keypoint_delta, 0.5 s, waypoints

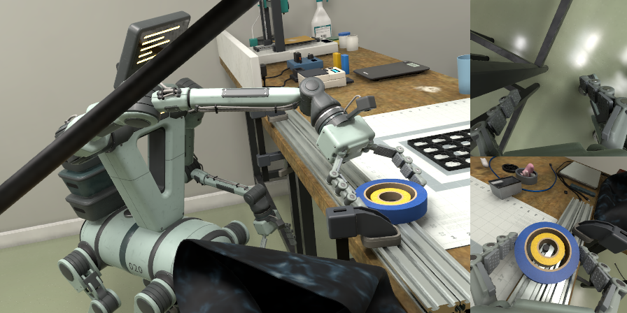R 205 375 687, 38 57 -72, -88 0 -47, 116. L 36 916 1388, 27 96 -7, -68 14 -72, 116. Camera 1310, -5 36 93, 99 14 0

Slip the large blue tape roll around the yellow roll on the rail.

R467434552
